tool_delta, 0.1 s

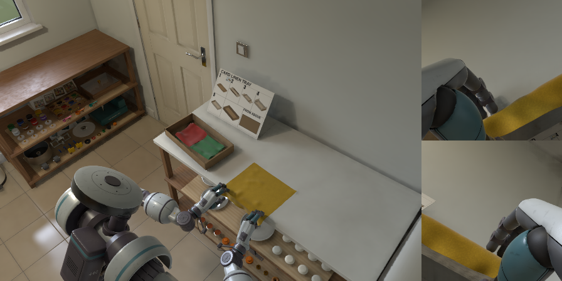R 146 1508 945, 60 33 73, 21 -95 25, 44, tips 22 24 153, 30 89 154, 6 89 154. L -16 1502 1097, 66 43 61, -31 90 -30, 39, tips 22 -26 154, 30 -86 155, 6 -86 155. Base. Camera 2293, -4 71 71, 100 6 0

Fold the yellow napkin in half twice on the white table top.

R499503499505500500493t499504500i500496500m500495500 L500498500498500500492t500495500i500505500m500504500 B500500500
